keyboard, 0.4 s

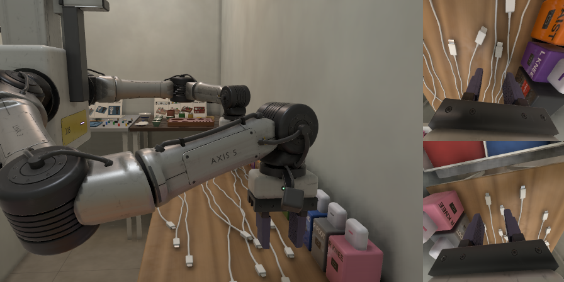R 109 253 482, 0 100 -5, -99 -1 -10, 41. L 74 252 1063, 0 100 5, 100 0 2, 41. Base. Camera 333, 0 21 98, 100 -1 0

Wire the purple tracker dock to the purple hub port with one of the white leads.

R> d11 f10 w2 e3 L> d6 f9 w11 q3
